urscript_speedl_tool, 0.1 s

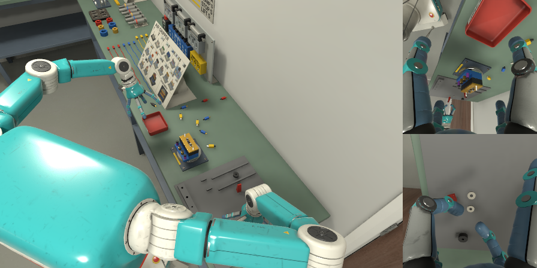R 204 987 382, 1 100 -1, 22 0 98, 27, tips 0 -20 112, 93 0 112, 0 20 111, -93 0 112. L -228 889 867, 37 90 -25, -14 32 94, 126, tips 0 73 123, 73 0 123, 0 -73 123, -73 0 123. Base. Camera 1057, 2 77 63, 100 -3 0

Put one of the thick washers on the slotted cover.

speedl(in_tool([0.015, 0.008, 0.103, -0.06, 0.05, 0.00]), a=5) # right
rq_move(202) # right
set_thumb([0.000, 0.000, 0.000]) # right
set_index([0.000, 0.000, 0.000]) # right
set_middle([0.000, 0.000, 0.000]) # right
set_ring([0.000, 0.000, 0.000]) # right
speedl(in_tool([0.000, 0.000, 0.000, 0.00, 0.00, 0.00]), a=5) # left
rq_move(0) # left
set_thumb([0.000, 0.000, 0.000]) # left
set_index([0.000, 0.000, 0.000]) # left
set_middle([0.000, 0.000, 0.000]) # left
set_ring([0.000, 0.000, 0.000]) # left
set_base([0.000, 0.000, 0.00])
